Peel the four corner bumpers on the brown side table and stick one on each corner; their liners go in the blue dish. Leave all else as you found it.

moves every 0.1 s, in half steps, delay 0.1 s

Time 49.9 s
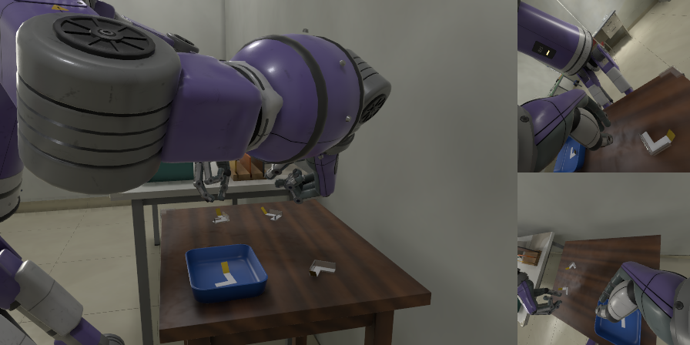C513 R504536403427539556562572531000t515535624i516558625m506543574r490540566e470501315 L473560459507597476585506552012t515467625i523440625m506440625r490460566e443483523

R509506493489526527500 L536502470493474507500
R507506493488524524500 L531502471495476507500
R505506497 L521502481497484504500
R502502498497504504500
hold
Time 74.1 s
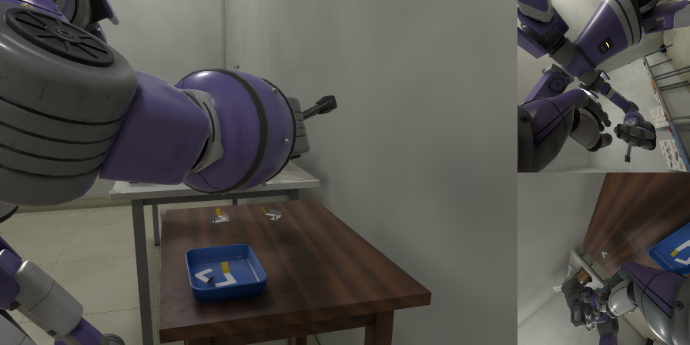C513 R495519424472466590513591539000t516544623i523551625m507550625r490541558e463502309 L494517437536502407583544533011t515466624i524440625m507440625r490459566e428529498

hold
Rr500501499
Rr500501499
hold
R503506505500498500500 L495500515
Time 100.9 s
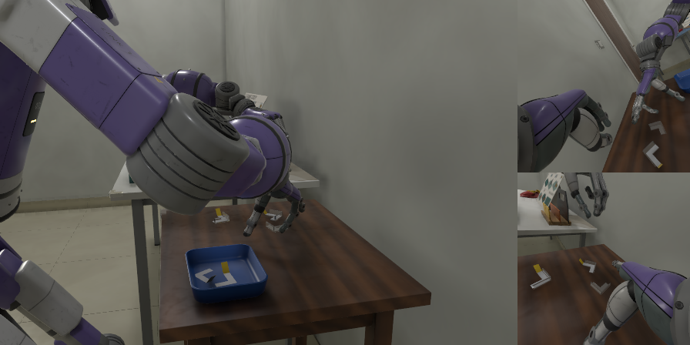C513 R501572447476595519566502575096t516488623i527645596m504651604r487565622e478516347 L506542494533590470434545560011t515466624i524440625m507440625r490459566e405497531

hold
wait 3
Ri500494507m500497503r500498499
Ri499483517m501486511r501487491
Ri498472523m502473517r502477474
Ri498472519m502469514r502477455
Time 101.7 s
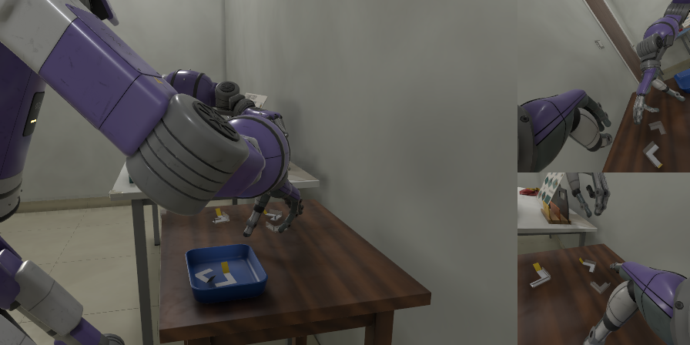C513 R501572447476595519566502575096t516488623i526634607m505642612r488557616e478516347 L506542494533590470434545560011t515466624i524440625m507440625r490459566e405497531

Rm501475510r502489457
Ri499489505m500483504
Ri499494503m500490502r500501490
Rr500500497
Rr500500498
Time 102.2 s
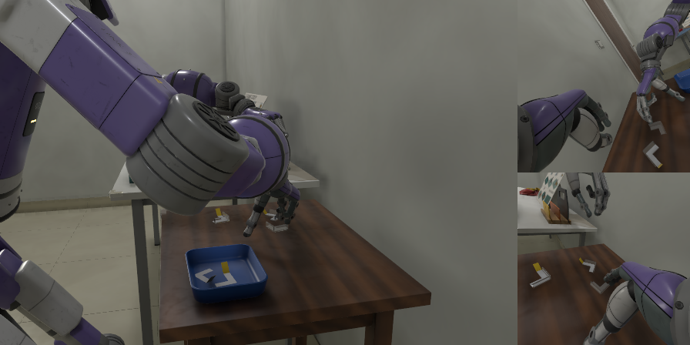C513 R501572447476595519566502575096t516488623i524608624m506608625r490540567e478516347 L506542494533590470434545560011t515466624i524440625m507440625r490459566e405497531

hold
R500488502t499510501i500491501m500494500 L498502498t500507500i500494500m500494500
R500464502498500500500t499516501i500485501m500488500e513484498 L495508491502500502500t500510500i500491500m500491500
R498454510495508495500t500515501i500486501m500487501e515486509 L492514486502502502500
R500464522488518490500t500512500i500488500m500487500 L491516484502502502500
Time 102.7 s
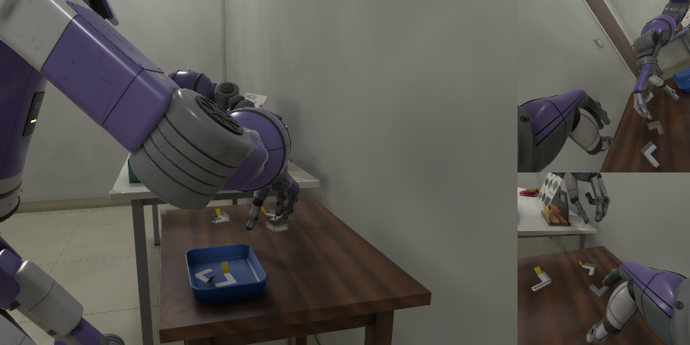C513 R501568447477596518567502574081t515500624i523594625m506598625r490540566e479515347 L506544493532590470433543561025t515473624i524433625m507433625r490459566e405497531

R500480535484526487500t500513500i500488500m500488500 L489522484502502502500
R501492539482530485500t500514500i500489500m500488500 L488526486502502502500
R501504539482530485500t500513500i500488500m500488500 L490530486502502502500
R501510539481528482500t500510500i500488500m500488500 L492528486
R500512533482526485500t500509500i500488500m500488500 L494524489502502500500
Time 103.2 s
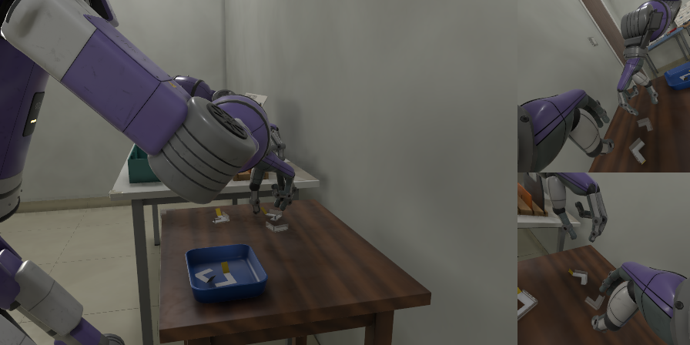C513 R502565456492599508583503555043t515519624i523576626m506579625r490540566e480518360 L503550489530591471434541563030t515476624i524431625m507431625r490459566e404499531

R500512526488522488500t500509500i500488500m500488500 L493520491
R499510516491514492500t500510500i500494500m500488500 L495514495
Rt500503500i500494500m500495500 L498506498
R500500502t500504500m500495500
Rt500501499m500498499
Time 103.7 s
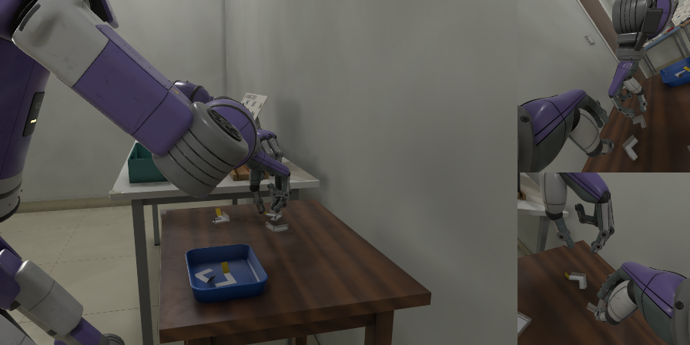C513 R502567460500600500590500543018t515530625i523562626m506563625r490540566e478520373 L502554487529591472434541563030t515476624i524431625m507431625r490459566e404501530

Rt501507498i500497499m500496499r500500499 L500500500
Rt500501500i500499500m500499500r500501500
Rt500504499i500497499m500498499r500500499
Rt500508498i499495499m500496499r500500497
Rt500499500i500500499m501500500r500500501
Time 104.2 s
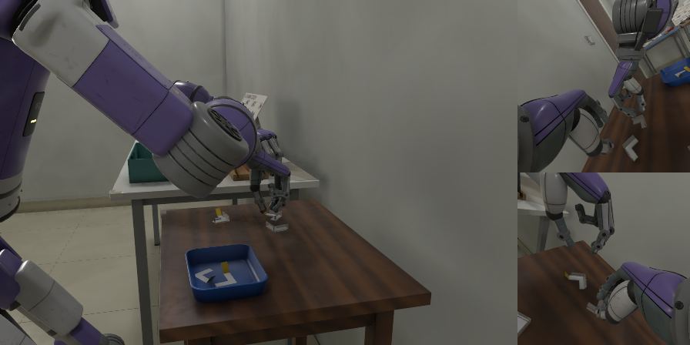C513 R502567460500600499590500544009t515535623i523559625m506560624r490540565e478520373 L502554487529591472434541563030t515476624i524431625m507431625r490459566e404501530

Rt500502500i500499500m500499500r500501500
Rt500495502i501504501m500502501r500500502
R500512500500498500500
R500530500500494500500
R500542500500494500500e495506495
R500542500m500501500
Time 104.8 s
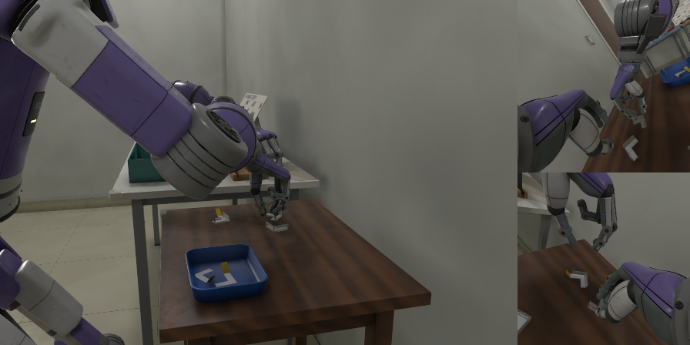C513 R502570460500600499589500545011t515534624i524560625m506560625r490540566e477520373 L502554487529591472434541563030t515476624i524431625m507431625r490459566e404501530

R502530500
R500514500
hold
hold
hold
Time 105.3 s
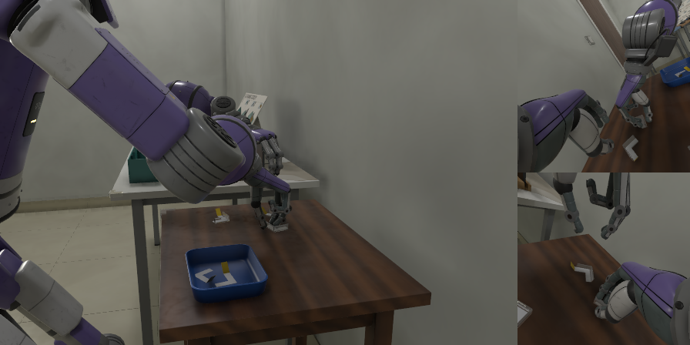C513 R502576460500600499589500546012t515534624i524560625m506561625r490540566e476522373 L502554487529591472434541563030t515476624i524431625m507431625r490459566e404501530

Rt500503500i500497500m500497500
Rt500505500i500495500m500496500
Ri500495500m500495500
Rt500505500i500494500m500495500
Rt500499500i500499500m500495500
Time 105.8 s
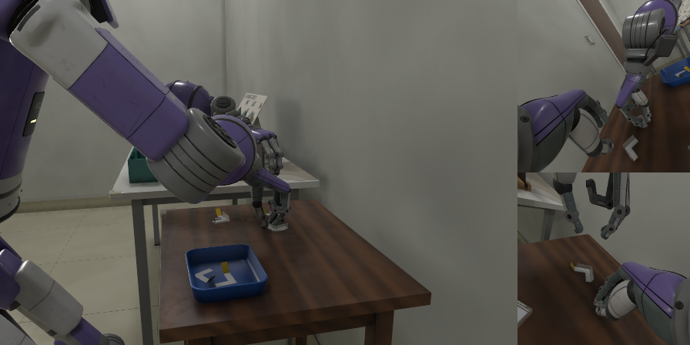C513 R502576460500600500589500546004t515537625i524557626m506556625r490540566e476522373 L502554487529591472434541563030t515476624i524431625m507431625r490459566e404501530

R500500500500498500500t500499500m500495500
Rt500506498i499496498m500499499
Rt501514496i498493498m500498498r500500498
Rt502518494i498491497m499497497r500500497
Rt501514495i498493498m499494497
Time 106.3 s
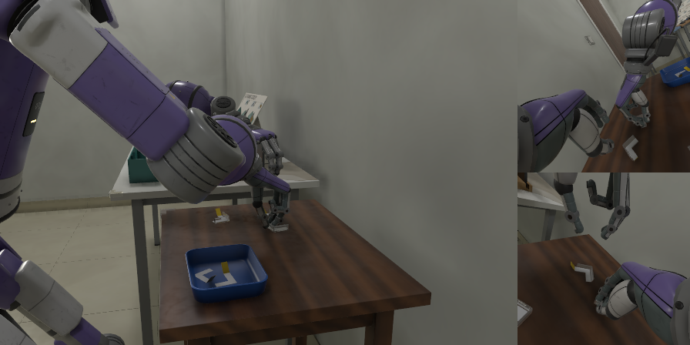C513 R502576460500600500588500547000t515540624i524554625m507554625r490540565e476521373 L502554487529591472434541563030t515476624i524431625m507431625r490459566e404501530

Rm499493496r500500497
R500500500r500500497
Ri499493497
Rm500494497r500500497
hold
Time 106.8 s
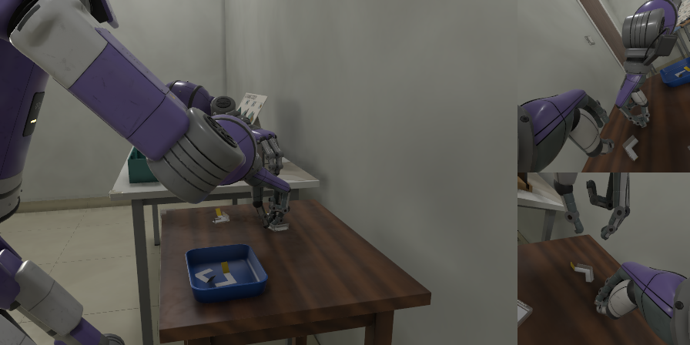C513 R502576460500600500588500547000t515540624i523553625m506553624r490540560e476521373 L502554487529591472434541563030t515476624i524431625m507431625r490459566e404501530

R500494500r500501497 L500496500500500502500
R500474500 L500482498497500506500
R498452500500500498500 L501470496494500509500
R493436503502500490500t502513495r500501499 L501470492491500519500
R487430504503498480500e514486500 L502478488487500528500
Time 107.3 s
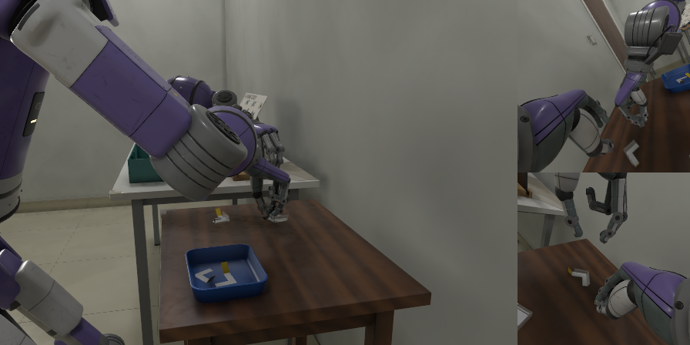C513 R502569460501600500588499547000t515540624i524553625m506553624r490541557e477520372 L502549487524592469432539562030t515476624i524431625m507431625r490459566e405499531

R481438507503498472500e510488504 L504484489484500532500
R476450508503498468500r499501499 L504486487484500534500
R474460510504496464500 L502488486484500534500
R474468508504496464500 L502488486484498534500
R475470506504496464500 L502488486484498534500
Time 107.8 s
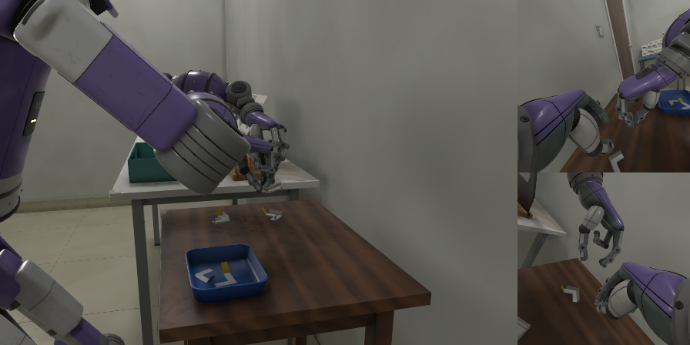C513 R497554462529595504583472549000t515540624i524553625m506553624r489543556e478519373 L501545483497590456422525557030t515476624i524431625m507431625r490459566e413498530

R475470504506494465500e499500508 L504490487484500534500e536500492
R477472502508492465500 L504492487482500533500
R480474497510490467500 L502490486482498533500
R481476491511488469500 L502492486484498534500
R482478487513486470500 L502492486484500534500
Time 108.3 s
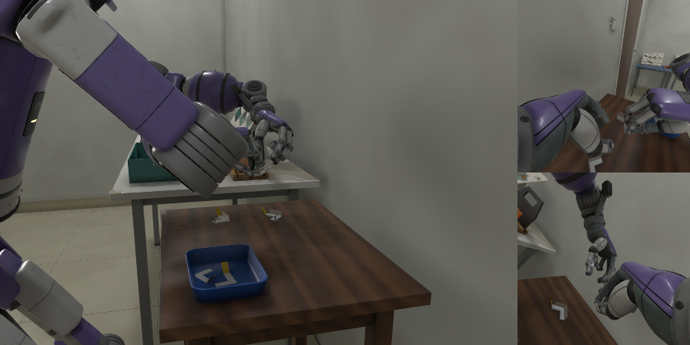C513 R492546463557581514566445551000t515540624i524553625m506553624r489543556e478520374 L501542478471576442416509553030t515476624i524431625m507431625r490459566e423499527

R484480485515484472500e509492469 L502492486484500532500
R485480483517482472500e512488466 L502492486484500534500
R487482482517480474500 L500492486484498534500
R487484480517480474500 L501492484484498534500
R490484476517478474500 L501492484484500534500
